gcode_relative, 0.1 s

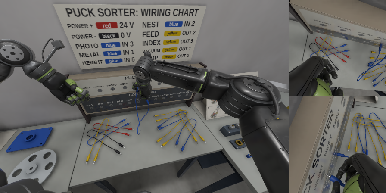R 539 169 252, 25 71 -65, 32 -70 -64, 1, tips 19 34 106, 19 55 109, 7 45 63, -10 43 56, -22 42 51. L 351 300 331, -5 -87 -49, -37 -44 82, 13, tips 17 -27 107, 17 -67 108, 6 -43 74, -10 -40 66, -22 -39 60. Base. Head 13 40. Camera 106 23 598, 74 17 -64, 23 -97 0

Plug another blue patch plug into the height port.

T1 G91 G1 X0.0 Y0.0 Z0.0 A0.0 B0.0 C0.0 S0.0
T2 G91 G1 X0.0 Y0.0 Z0.0 A0.0 B0.0 C0.0 S13.0
